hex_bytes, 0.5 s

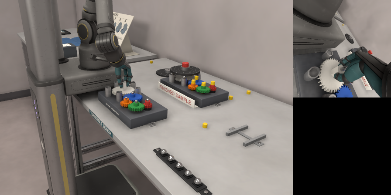R -91 372 998, 1 100 0, 51 0 86, 17, tips 13 23 104, 18 54 105, 4 51 106. Base. Camera 457, 0 40 92, 100 0 0

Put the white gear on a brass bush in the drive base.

7FD7FF808800800800BBF7D46FF8488118B4834803849816800800800
